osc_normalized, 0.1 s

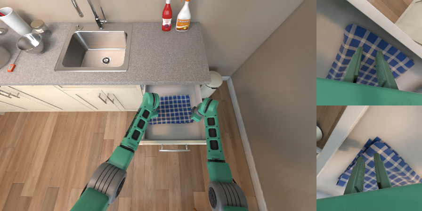R 487 -245 46, 7 9 -99, -85 53 -2, 22. L 500 41 54, 0 1 -100, 94 34 0, 30. Base. Head 0 69. Camera 256 0 851, 36 0 -93, 0 -100 0

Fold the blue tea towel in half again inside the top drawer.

[-0.024, 0.005, 0.006, 0.029, -0.019, -0.084, 0.58, 0.000, 0.000, 0.000, 0.000, 0.000, 0.000, 0.43, 0.000, 0.000, 0.000, 0.000, 0.000]
